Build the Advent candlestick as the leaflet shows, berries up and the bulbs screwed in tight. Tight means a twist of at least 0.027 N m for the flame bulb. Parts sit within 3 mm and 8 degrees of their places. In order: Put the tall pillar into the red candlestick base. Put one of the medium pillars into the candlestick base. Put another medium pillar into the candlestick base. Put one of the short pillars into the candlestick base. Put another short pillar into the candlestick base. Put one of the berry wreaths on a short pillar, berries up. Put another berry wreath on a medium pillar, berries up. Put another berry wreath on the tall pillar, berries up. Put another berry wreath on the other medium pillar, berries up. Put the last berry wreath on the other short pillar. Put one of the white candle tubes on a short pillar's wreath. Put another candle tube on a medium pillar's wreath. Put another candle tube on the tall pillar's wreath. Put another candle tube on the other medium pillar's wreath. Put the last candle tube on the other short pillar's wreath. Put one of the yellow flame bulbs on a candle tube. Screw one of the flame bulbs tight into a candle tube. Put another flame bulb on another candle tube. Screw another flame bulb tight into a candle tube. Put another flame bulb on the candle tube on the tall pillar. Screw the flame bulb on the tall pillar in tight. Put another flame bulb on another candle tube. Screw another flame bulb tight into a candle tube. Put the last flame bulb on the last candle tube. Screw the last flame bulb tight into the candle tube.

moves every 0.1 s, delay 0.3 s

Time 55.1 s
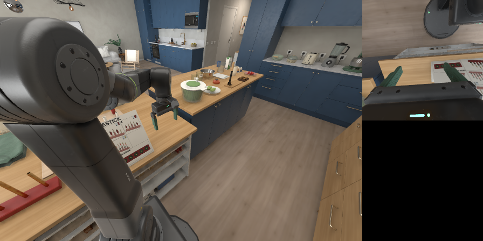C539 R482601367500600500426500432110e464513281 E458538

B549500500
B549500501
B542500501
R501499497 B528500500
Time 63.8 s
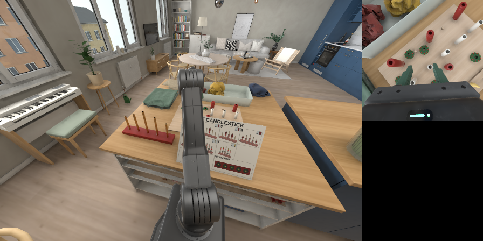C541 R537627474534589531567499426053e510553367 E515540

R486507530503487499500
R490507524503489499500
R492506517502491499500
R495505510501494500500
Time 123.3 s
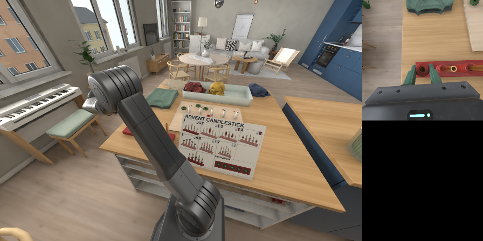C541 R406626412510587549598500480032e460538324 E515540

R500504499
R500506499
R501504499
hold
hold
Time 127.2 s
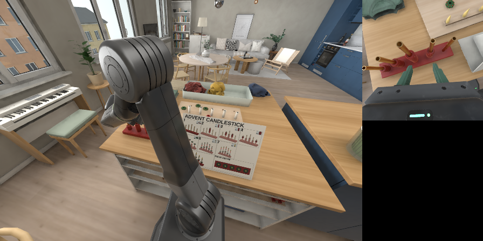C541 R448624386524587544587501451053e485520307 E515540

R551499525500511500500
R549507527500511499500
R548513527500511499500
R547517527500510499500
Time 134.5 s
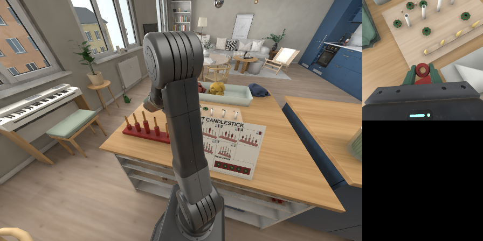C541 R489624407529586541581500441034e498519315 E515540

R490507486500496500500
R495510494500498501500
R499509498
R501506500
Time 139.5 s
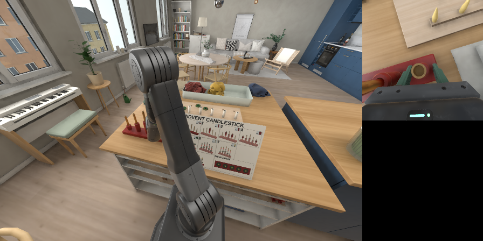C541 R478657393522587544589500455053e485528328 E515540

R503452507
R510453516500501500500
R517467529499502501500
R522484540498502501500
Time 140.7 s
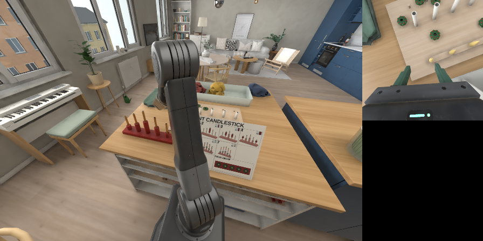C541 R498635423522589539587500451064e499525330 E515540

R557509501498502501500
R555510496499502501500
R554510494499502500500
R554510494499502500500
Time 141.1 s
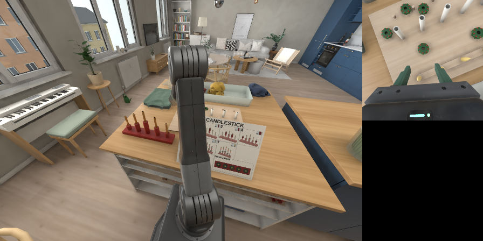C541 R521640431522591536585500448064e507528339 E515540

R553510495499502501500
R553510495498502501500
R554510494498502501500
R554509494499503501500
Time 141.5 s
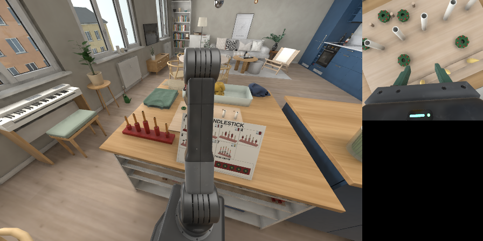C541 R545644430521592533584500445064e517530343 E515540

R551509494499502500500
R547508495499502500500
R539506495499502500500
R531504496499501500500
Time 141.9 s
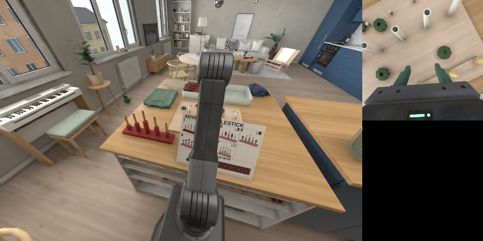C541 R571649428520593530582501442064e531535347 E515540

R521503497
R513502498499501500500
R506500499
R502499500500500500500
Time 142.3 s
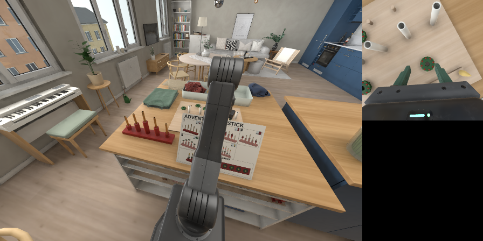C541 R585652426520594528581500441064e538538349 E515540

R500499499
hold
hold
hold
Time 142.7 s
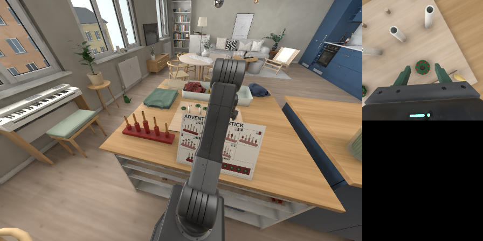C541 R589653426520594527580500441064e540539350 E515540

hold
hold
R498499499
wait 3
R499506500
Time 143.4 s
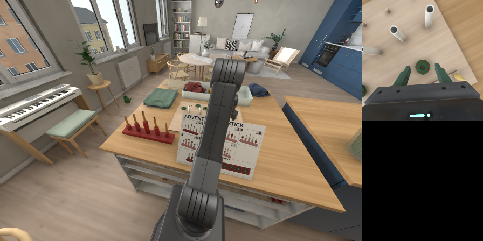C541 R589653426520594527581500441064e540539350 E515540

R498514500
R498522500
R499525499
R499522499
R499513499
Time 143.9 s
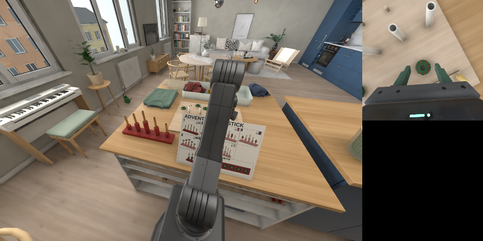C541 R588656426520594527580500441064e540540351 E515540

R499505499
hold
hold
R500499499500500500477
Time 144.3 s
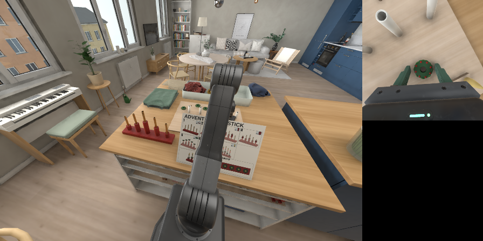C541 R588665426520594527580500441064e541544355 E515540

hold
hold
hold
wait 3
R500499500500500500492
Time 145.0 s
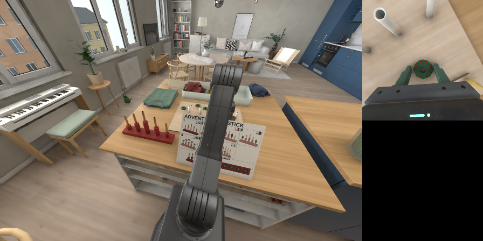C541 R588665426520594527580500441048e541544356 E515540

hold
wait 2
R499496499
R499491499
R499484499
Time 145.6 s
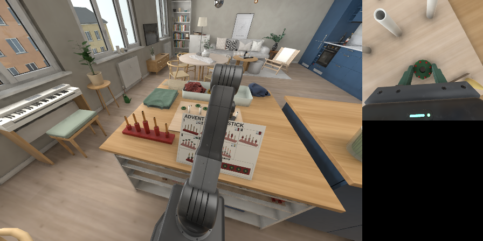C541 R588665427520594527580500441048e541545356 E515540

R499479499
R499480499
R499484499
R500492499
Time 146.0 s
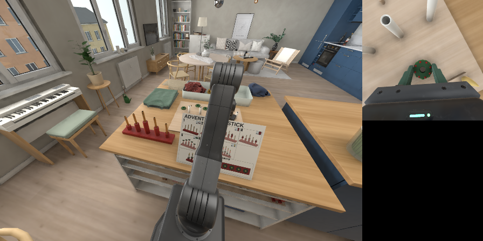C541 R588661426520594527580500441048e541543354 E515540

hold
R500499499
hold
R498498499
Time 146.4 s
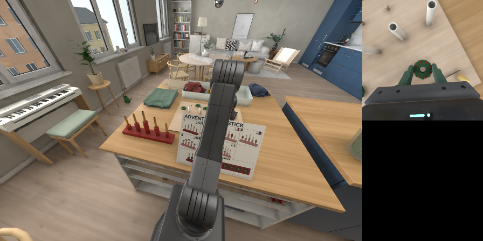C541 R588655426520594527580500441048e540540351 E515540

R494496498
R487492497501499500500
R475487496501498500500
R464482495500497500500
R455478495499496500500
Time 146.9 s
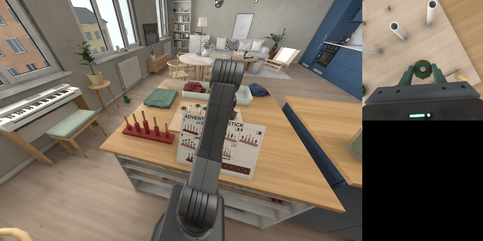C541 R586654426520594528581500441048e538538350 E515540

R451476494500495500500
R449476493500495500500
R449476493500496501500
R450476494500496501500
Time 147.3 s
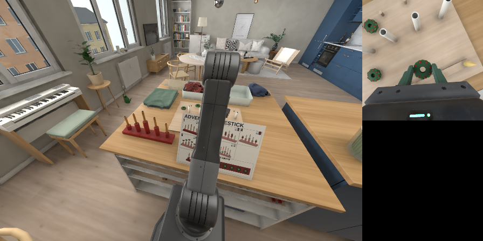C541 R571646424519594528583500445048e531533345 E515540

R452477494500495500500
R452477495500495500500
R452477494500496501500
R452476493500496501500
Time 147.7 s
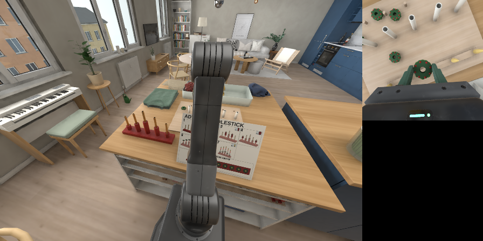C541 R549636421517594530587500451048e521525335 E515540

R452476492500495500500
R453475490500495500500
R453475488499495501500
R452476486499495501500
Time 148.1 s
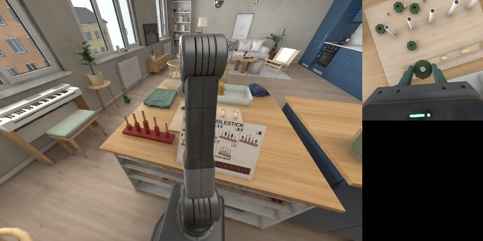C541 R528626419515594531590500456048e513521325 E515540

R451480484500495500500
R451486478500495500500
R452494473500495501500
R456504471500495501500
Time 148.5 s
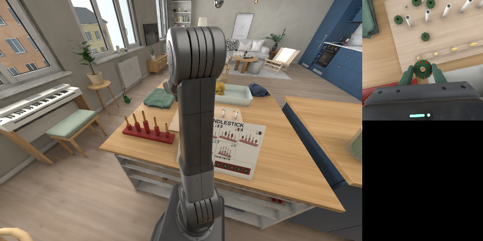C541 R508616413513594532593500463048e508517316 E515540

R461513471500495501500
R467518472500496501500
R473520475500497500500
R482520482499497500500
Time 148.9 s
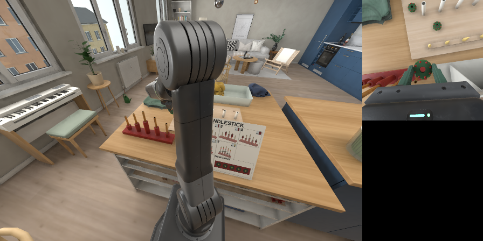C541 R488615402510594533595500470048e505515307 E515540

R490518490
R496515496
R500511498
R501506499
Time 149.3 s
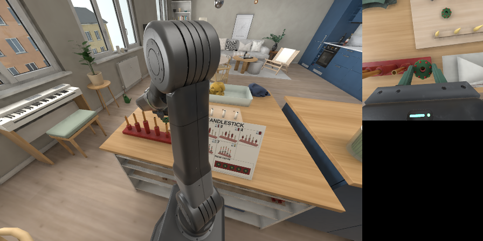C541 R478624393509594533597499475048e502515305 E515540

hold
hold
hold
hold
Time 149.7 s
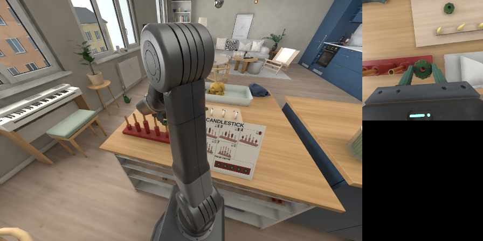C541 R477628392509594533597500475048e500516307 E515540

hold
R502499500
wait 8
R502501501
R503501501
R502501501
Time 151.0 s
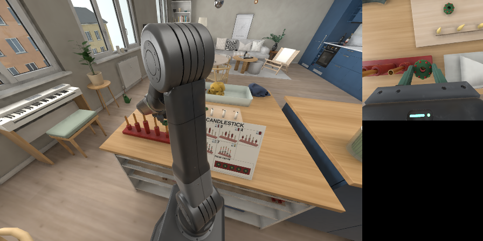C541 R477628392509594533597500475048e500516307 E515540

R501501500
R501504500
R501506499
R501505499
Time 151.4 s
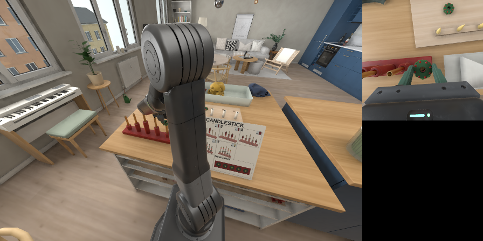C541 R478628393509594533597500475048e500516307 E515540

hold
hold
hold
R501504499
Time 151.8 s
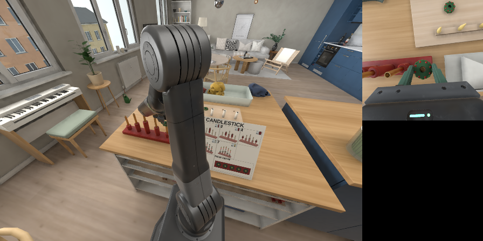C541 R478631393509594533597500475048e500517309 E515540

R502511499
R502522499
R502530500
R502533500
R502531500
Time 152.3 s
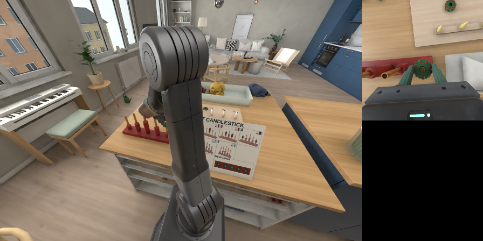C541 R478634393509594533597500475048e499517310 E515540

R501524499
R501515499501500500518
R501506499
hold
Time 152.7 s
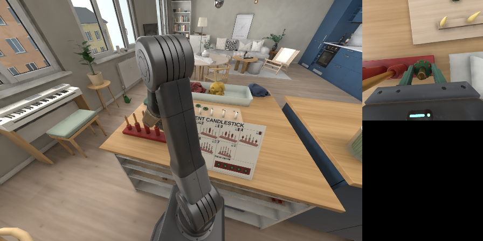C541 R478647393509594533597500475046e493521318 E515540

R501500500
hold
hold
hold
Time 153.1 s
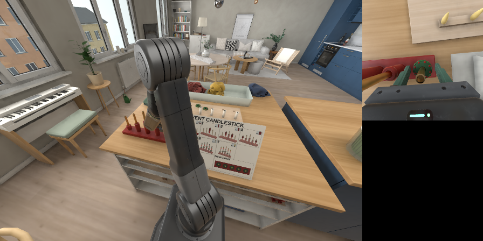C541 R478650393509594533597500475064e492522321 E515540

R501492499
R501484499
R502473500500503500500
R505467502500507500500
R509472506500512500500
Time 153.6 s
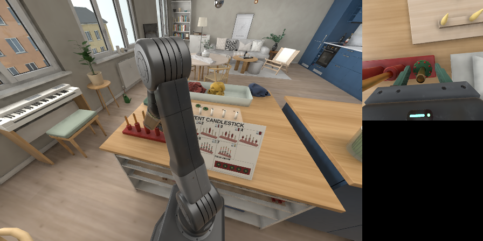C541 R478648393509594533597500475064e492522320 E515540

R512482509500517500500
R512490511501520500500
R512495511501520499500
R512498510500519499500
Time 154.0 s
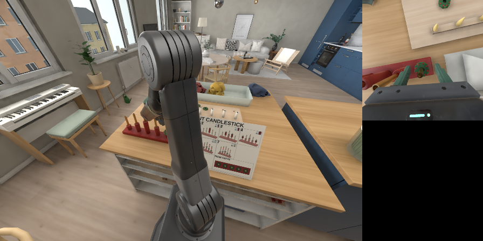C541 R480636395513594532593500462064e496519314 E515540

R512499510500519500500
R513499510501520500500
R513500510501520499500
R512501509500519499500
